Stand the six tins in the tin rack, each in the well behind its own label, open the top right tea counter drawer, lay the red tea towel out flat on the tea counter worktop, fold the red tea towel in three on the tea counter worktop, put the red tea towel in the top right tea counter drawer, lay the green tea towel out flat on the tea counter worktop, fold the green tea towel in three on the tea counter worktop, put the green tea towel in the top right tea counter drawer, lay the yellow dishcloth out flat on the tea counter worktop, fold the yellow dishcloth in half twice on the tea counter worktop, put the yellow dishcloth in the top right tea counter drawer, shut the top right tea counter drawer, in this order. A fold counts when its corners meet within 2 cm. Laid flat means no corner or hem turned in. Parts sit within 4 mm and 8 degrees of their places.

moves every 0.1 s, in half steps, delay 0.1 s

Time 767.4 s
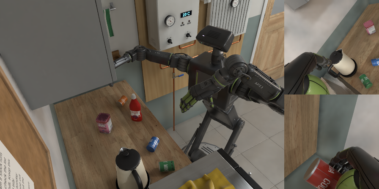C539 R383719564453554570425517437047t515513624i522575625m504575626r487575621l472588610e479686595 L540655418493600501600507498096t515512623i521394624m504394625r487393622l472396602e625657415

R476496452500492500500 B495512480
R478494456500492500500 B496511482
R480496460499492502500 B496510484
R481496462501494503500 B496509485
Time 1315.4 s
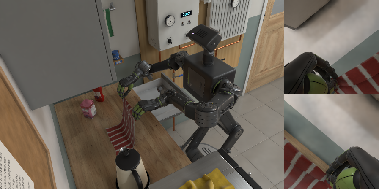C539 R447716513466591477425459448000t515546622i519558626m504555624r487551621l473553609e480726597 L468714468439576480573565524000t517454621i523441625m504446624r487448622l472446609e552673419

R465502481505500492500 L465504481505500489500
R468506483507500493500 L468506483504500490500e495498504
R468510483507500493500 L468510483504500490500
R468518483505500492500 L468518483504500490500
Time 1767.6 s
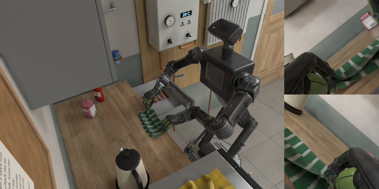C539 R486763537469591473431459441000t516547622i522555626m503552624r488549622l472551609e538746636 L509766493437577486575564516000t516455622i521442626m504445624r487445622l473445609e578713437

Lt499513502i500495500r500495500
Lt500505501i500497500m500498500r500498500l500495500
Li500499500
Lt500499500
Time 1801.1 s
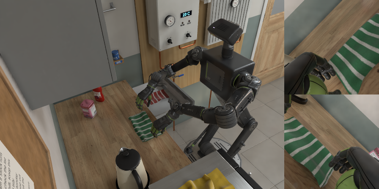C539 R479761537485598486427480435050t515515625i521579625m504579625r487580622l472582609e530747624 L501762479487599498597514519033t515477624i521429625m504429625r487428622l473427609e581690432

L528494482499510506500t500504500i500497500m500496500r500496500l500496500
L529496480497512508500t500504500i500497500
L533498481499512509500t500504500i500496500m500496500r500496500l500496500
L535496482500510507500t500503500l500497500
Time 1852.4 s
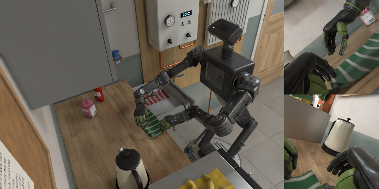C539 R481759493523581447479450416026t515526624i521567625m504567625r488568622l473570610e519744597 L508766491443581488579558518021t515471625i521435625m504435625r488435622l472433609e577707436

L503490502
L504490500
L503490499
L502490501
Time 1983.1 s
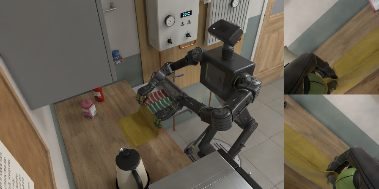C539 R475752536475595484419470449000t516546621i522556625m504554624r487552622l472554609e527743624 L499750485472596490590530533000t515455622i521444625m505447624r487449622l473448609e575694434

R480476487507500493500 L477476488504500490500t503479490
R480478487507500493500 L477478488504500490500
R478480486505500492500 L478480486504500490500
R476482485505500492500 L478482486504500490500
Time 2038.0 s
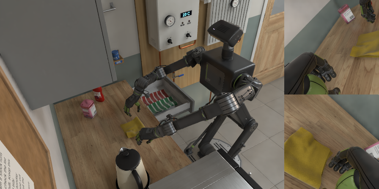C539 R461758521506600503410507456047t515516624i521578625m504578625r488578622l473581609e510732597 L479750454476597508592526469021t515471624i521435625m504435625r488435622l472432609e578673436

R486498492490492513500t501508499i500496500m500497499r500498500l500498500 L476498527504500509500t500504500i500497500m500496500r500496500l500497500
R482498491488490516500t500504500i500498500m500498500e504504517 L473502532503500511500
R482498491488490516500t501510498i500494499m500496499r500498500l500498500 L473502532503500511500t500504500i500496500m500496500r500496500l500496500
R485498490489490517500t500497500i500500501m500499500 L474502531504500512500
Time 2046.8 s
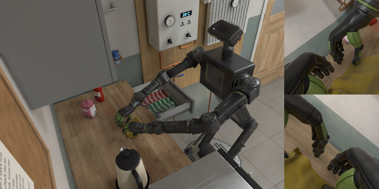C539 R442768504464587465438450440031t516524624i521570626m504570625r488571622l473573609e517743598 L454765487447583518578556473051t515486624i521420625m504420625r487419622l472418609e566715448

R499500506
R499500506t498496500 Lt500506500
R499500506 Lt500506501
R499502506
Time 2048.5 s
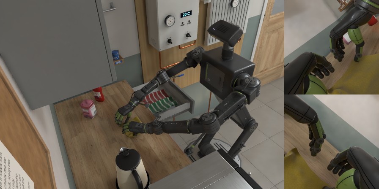C539 R441765506464587466438450440036t513520625i521570626m504570625r488571622l473573609e516742600 L454765487447583518578556473052t515487624i521420625m504420625r487419622l472418609e566715448

R513468513506506490500t502501500i500501500m500502500r500501500l500501500
R515478514510508487500t502503500
R515486517511510486500t502502500i500502500m500502500r500502500l500502500
R515488517512510484500m500501500r500502500 L504498498t500506501
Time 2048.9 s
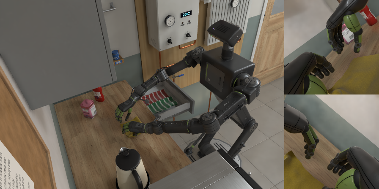C539 R444761510470592473430460441036t514521625i521571626m504572625r488572622l473574609e515739601 L454765487447583518578556473052t515487624i521420625m504420625r487419622l472418609e566715448

R518490516513510482500t501499500i500502500m500502500r500502500l500502500 L507496497
R518492516513510482500m500501500e487478494 L512494489
R520492517513510482500t500498500i500502500m500502500r500502500l500502500 L517496480
R522490518512510484500 L519494474t499503500
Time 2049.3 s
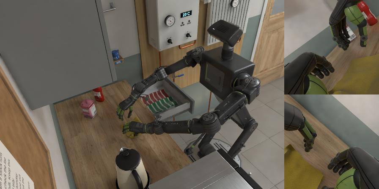C539 R447760514481597484422475443039t515520625i521573626m504574625r488574622l473576609e513735601 L456764485447583517579556473055t515490625i521420625m504420625r487419622l472418609e568714445

R524494518512510484500t500498500i500502500m500502500r500502500l500502500 L521494473t499501500
R523494519512510484500 L521490478t499500500
R525494520512510481500t500498500i500502500m500502500r500502500l500502500 L520486479t500497499
R527496521513510482500 L519484481t500496499
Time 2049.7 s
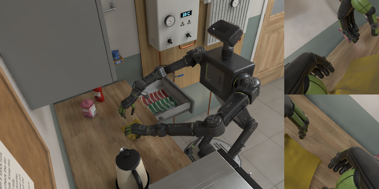C539 R452759518491599492416488447042t515518625i521575626m504576625r488576622l473578609e512733600 L459763480447583518578556473056t515491625i521420625m504420625r487419622l472418609e571713441

R527496521513510482500t500498500i500502500m500502500r500502500l500502500 L519482484t500496500
R528496522512510484500 L518478486
R528498522512510484500 L518474486
R519498514 L520472487
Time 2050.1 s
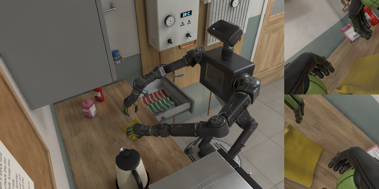C539 R459759524505600503411505455046t515517625i521577626m504578625r488578622l473580609e510731600 L463759476447583517578556473052t515486625i521420625m504420625r487419622l472418609e575708436

R508498503502502497500 L520474491
L512482496
hold
R502496501 L501498498
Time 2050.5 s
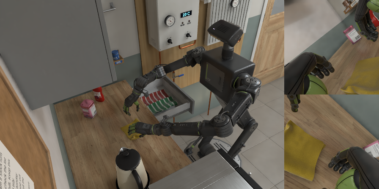C539 R459759524506600504411507456046t515516625i521577626m504578625r488578622l473580609e510731600 L465755475447583518578556473051t515486625i521420625m504420625r487419622l472418609e577705433

hold
hold
hold
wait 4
R494498494496496507500i500499500m500499500r500499500l500499500 L500500500
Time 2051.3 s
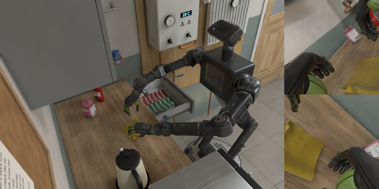C539 R459759524506600504411507456046t515516625i521577626m504578625r488578622l473580609e510731600 L465755475447583518578556473051t515486625i521420625m504420625r487419622l472418609e577705433

R486498489490492513500t500501500i500498500m500498500r500498500 L497504501
R482498487489492514500 L494506501
R483498485489490517500t500502500i500498500r500498500l500498500 L494506501
R485498483489490517500m500499500r500499500 L496506502
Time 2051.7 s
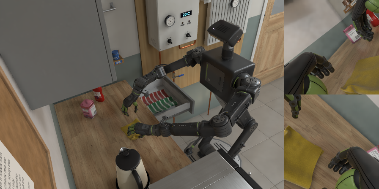C539 R455759521496600496414495450044t515517625i521575626m504576625r488576622l473579609e511732601 L464757475447583517578556473051t515486625i521420625m504420625r487419622l472418609e576707435

R486498482488490516500i500498500r500498500l500498500 L496504502
R488498478488492516500t500502500m500498500r500499500 L496504502
R489500476488492516500i500498500m500499500r500498500l500498500 L496504502
R489500476488490516500t500502500m500498500r500499500 L496504502
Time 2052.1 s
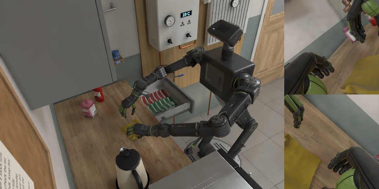C539 R451759516485598487419480445040t515519625i521573626m504574625r488574622l473576609e513735602 L462759475447583518578556473051t515486625i521420625m504420625r487419622l472418609e575708436

R489500476488490516500i500498500m500499500r500498500l500498500 L496504502
R490500475489490517500t500502500i500499500m500498500r500499500 L498506503501500498500
R491500473489490517500i500498500m500499500r500498500l499498500 L498506503
R492502471489490514500t500502500i500499500m500498500r500499500 L498504503
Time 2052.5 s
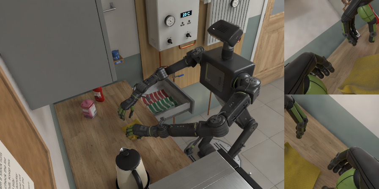C539 R448759510475594478426466441036t515521625i521571626m504573625r488572622l473574609e514737601 L461760476448583518579555473051t515486625i521420625m504420625r487419622l472418609e573709438

R490502470489490514500i500498500m500499500r500498500 L498506503
R490502470488492516500t500502500i500499500m500498500r500499500l500499500 L498504503
R490504470488492516500m500499500r500499500 L498504503
R492510467493492512500m500499500 L499504506
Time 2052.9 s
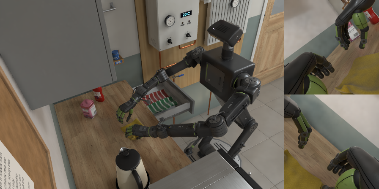C539 R445760503467589468435454440033t515523625i521570626m504571625r488571622l472573609e515740598 L460762477448583518579555473051t515486625i521420625m504420625r487419622l472418609e572711439

R493520465495496508500 L499506506
R495534474 L499504506
R499544487 L499504506
R502528497 L499500506
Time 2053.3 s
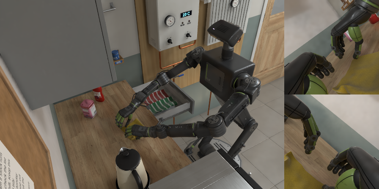C539 R443767498464587465438450440032t515523625i521570626m504570625r488571622l472573609e517743593 L459763478448583518579555473051t515486625i521420625m504420625r487419622l472418609e571712440

L497498508
Rt500499500 L498496511
Rt500498500 L498498511
L497498508
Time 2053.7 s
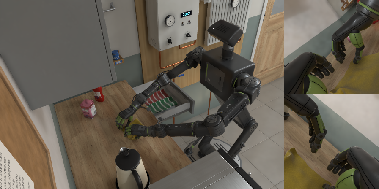C539 R443768498464587465438450440030t515526624i521570626m504570625r488571622l472573609e517744593 L458763480448583518579555473051t515486625i521420625m504420625r487419622l472418609e570713442

L497498508
Rt499497500 L498498511
Rt499496500 L498498511
L496498510
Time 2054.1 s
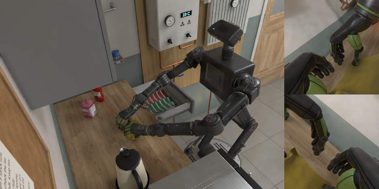C539 R443768498464587465438450440030t515525624i521570626m504570625r488571622l472573609e517744593 L457764482448583518579555473051t515486625i521420625m504420625r487419622l472418609e569713443

L497498508
Rt500496501 L501500506
L503500502
Rt500495501 L502502501
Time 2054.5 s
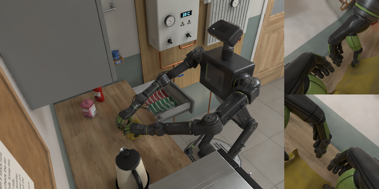C539 R443768498464587465438450440031t515525624i521570626m504570625r488571622l472573609e517744593 L456764483448583518579555473051t515486625i521420625m504420625r487419622l472418609e569713444

L502502501
L503502502
L504502500
L503504499
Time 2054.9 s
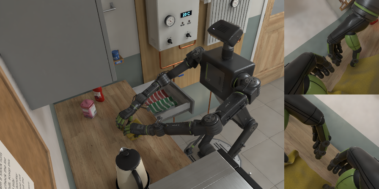C539 R443768498464587465438450440031t515525624i521570626m504570625r488571622l472573609e517744593 L456765483448583518579555473051t515486625i521420625m504420625r487419622l472418609e569714444

Rt499495501 L503504499
Lt501502499
Rt499495501
L502502501t501504500
hold
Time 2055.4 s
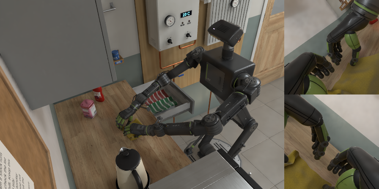C539 R443768498464587465438450440031t515524625i521570626m504570625r488571622l472573609e517744593 L457765483448583518579555473050t515485624i521420625m504420625r487419622l472418609e569714445

hold
R501502503t500495500 Lt500505501
R500502504
R499500506
R499500506 Lt501505500
R499500506t499495501 Lt501506500
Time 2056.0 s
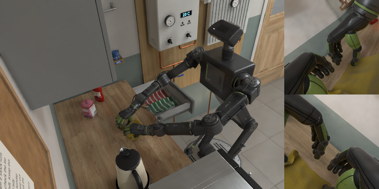C539 R443768498464587465438450440032t516523624i521570626m504570625r488571622l472573609e517743593 L457765483448583518579555473050t515485624i521420625m504420625r487419622l472418609e568714445

R499500506
R499500506
R499502506
R499502509t497496501 Lt500506500
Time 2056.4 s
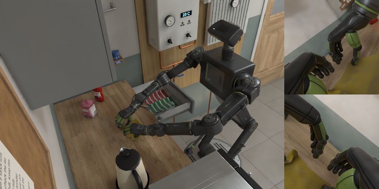C539 R443768499464587465438450440032t517523624i521570626m504570625r488571622l472573609e517743594 L456765483448583518579555473051t515485624i521420625m504420625r487419622l472418609e568714445

R499502509
R497500508502498501500t496496500
R497500508t496495500
R499502506500500500500 Lt500507500
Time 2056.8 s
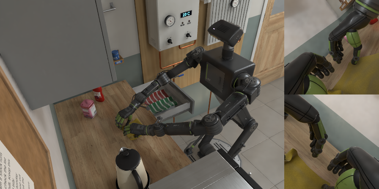C539 R442768500464587465438450439032t516523625i521570626m504570625r488571622l472573609e517742595 L456765483448583518579555473051t515486624i521420625m504420625r487419622l472418609e568714445

Lt500507501
hold
Rt497496500
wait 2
L504500498t500507500
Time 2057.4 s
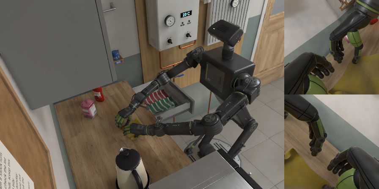C539 R442768500465587465438450439032t515524624i521570626m504570625r488571622l472573609e517743595 L456765483448583518579555473051t515486625i521420625m504420625r487419622l472418609e568714445

L507494497501500503500
R501500503t496495501 L511494490
L513494482t500504499
L516494475
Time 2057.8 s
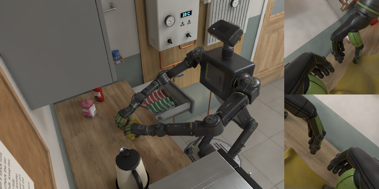C539 R442768500465587465438450439032t514524624i521570626m504570625r488571622l472573609e517742595 L458764481447583518578556474056t515491625i521420625m504420625r487419622l472418609e570714442

L518492476t500498499
Rt499496500 L517492477t500495500
L515490483
Rt500496500 L516488486
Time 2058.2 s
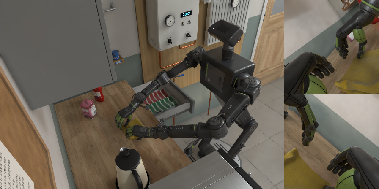C539 R442768500465587465438450439032t513523624i521570626m504570625r488571622l472573609e517742595 L461763476447583518578557474053t515488624i521420625m504420625r487419622l472418609e574713438

L517484487
Rt500496501 L517480487
R502500501t500496501 L518478490
Rt501496501 L517476492
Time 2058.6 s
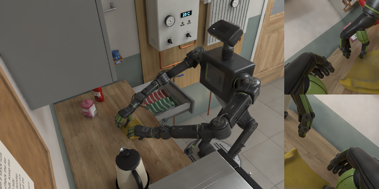C539 R442768501465587465438450439032t514523624i521570626m504570625r488571622l472573609e517742595 L464759473446582518578557474052t515487624i521420625m504420625r487419622l472418609e577710434

L518474494
L518470494
L517472496
Rt501496501 L511480497
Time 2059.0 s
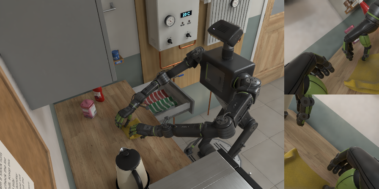C539 R442768501465587465438450439032t514523624i521570626m504570625r488571622l472573609e517742595 L468754472446583518578556474052t515487624i521420625m504420625r487419622l472418609e580705431

hold
hold
Rt502496500
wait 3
Rt501497501 L501498503
hold
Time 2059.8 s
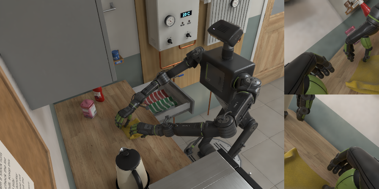C539 R442768501465587465438450439032t515523624i521570626m504570625r488571622l472573609e517742595 L468753472447583518578556474052t515487624i521420625m504420625r487419622l472418609e580704431

hold
hold
R505480503
R509462508500502500500t501496500i500501500r500501500
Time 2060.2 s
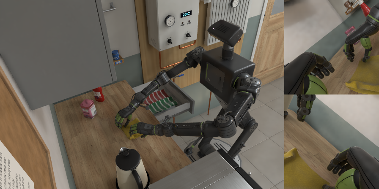C539 R442767501465587465438450439033t515522625i521570626m504570625r488571622l472573609e517742596 L468753472447583518578556474052t515487624i521420625m504420625r487419622l472418609e580704431

R512458515504504498500t500498500
R518468521507506493500t499500500i500502500m500501500r500501500l500501500
R518478521508508486500t499502500r500501500
R518486521511510483500t500501500m500502500r500502500l500502500
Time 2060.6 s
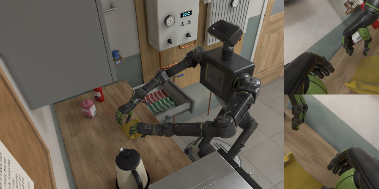C539 R445761505468590470433456440036t515521625i521572626m504571625r488572622l472574609e515740598 L468753472447583518578556474052t515487624i521420625m504420625r487419622l472418609e580704431

R519490519512510484500 L503498499
R519492519512510484500t500498500i500502500m500502500r500502500l500502500
R521492520513510482500
R521492520513510482500i500502500m500502500r500502500l500502500
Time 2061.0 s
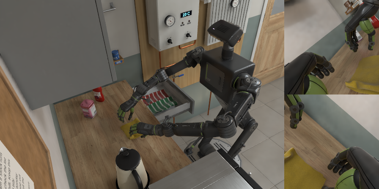C539 R449760509478596481424471442038t515520625i521573626m504573625r488574622l472576609e514738598 L468753472447583518578556474052t515487624i521420625m504420625r487419622l472418609e580704431

R521492520513510482500r500501500
R523494519511510483500t500498500i500502500m500502500r500502500l500502500
R523494519511510483500
R522496521513510482500t500498500i500502500m500502500r500502500l500502500
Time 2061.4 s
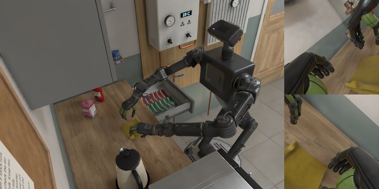C539 R454759514489599490417486447042t515519625i521575626m504575625r488576622l472578609e512735598 L468753472447583518578556474052t515487624i521420625m504420625r487419622l472418609e580704431

R525494520513510482500
R528496520512510484500t500498500i500502500m500502500r500502500l500502500
R527498521512510484500
R525498520512510484500
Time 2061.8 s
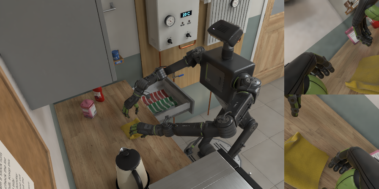C539 R459759519501600500412501453046t515517625i521577626m504577625r488578622l473580609e511733597 L468753472447583518578556474052t515487624i521420625m504420625r487419622l472418609e580704431

R516496512506506490500
R507498504502502497500
hold
R502498501
hold
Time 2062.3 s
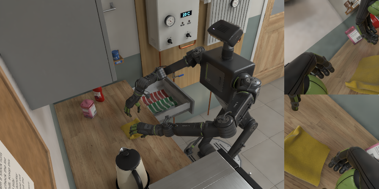C539 R461759521506600503411507456047t515516625i521578626m504578625r488578622l473580609e511733596 L468753472447583518578556474052t515487624i521420625m504420625r487419622l472418609e580704431

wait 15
R511498490 L516468493498492496500t500499500
R522498480501498498500 L533440485498486492500r500501500l501501500
R526496476 L540426478498484492500t500494500i500503500m500502500
R526496476 L542432479498484492500t499500500i500500501m500501500
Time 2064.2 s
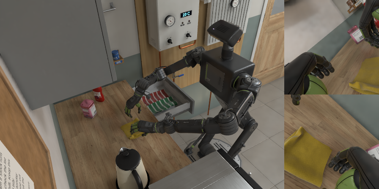C539 R464759518507600504411507455047t515516625i521578626m504578625r488578622l473580609e511733594 L472745470449585514582553478051t516486624i521420625m504420625r487420622l472418609e583689428

R523498479500498500500 L540434478498482492500t500493500i500504500m500502500r500501500
R519500481 L539438475497482489500t500499500i500501500m500501500r500501500l500501500
R518500483500498500500 L540442473497484489500t500501500r500501500
R518498483e499496487 L543444473496484491500t500502500m500501500r500501500
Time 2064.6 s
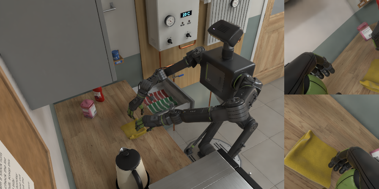C539 R468759513507600504412508454047t515516625i521578626m504578625r488578622l473580609e511734590 L481732464453588506587547489044t515482624i521423625m504422625r487421622l473419609e589669430

R517498485501498498500 L544448471498484492500l500501500
R516498486 L545450469501486491500t500499500i500501500r500501500e539440513
R515500488 L545454466501488491500t499500500e543454506
R513500487500498500500 L546456468500488493500t500499500r500501500e545460504
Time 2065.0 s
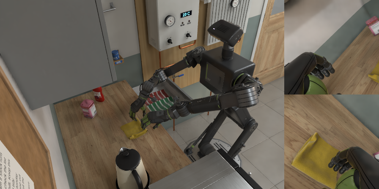C539 R471759510507600504412509453047t515516625i521578626m504578625r488578622l473580609e511734588 L490722457458591501591542499045t515483624i521423625m504423625r487422622l473420609e599656431

R512500489 L547456466500486493500t499500500e546462505
R510500492500498500500 L548456464501486491500t500499500l500501500e549468505
R509502494 L548458461501488491500t501500500m500501500e549476500
R509504494 L549460462500488493500t500499500r500501500e551486494
